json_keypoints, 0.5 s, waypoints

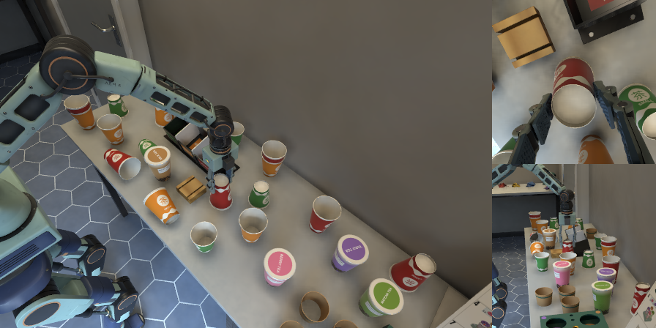R 556 -243 114, 0 0 -100, 99 -12 0, 60. Base. Camera 175 -659 915, 49 40 -78, 69 -72 6
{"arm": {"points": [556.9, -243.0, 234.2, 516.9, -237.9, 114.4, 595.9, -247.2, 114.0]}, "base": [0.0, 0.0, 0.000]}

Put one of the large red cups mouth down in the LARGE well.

{"arm": {"points": [554.1, -239.8, 267.6, 519.6, -236.3, 146.9, 593.7, -242.5, 148.4]}, "base": [-0.1, 0.1, 0.000]}
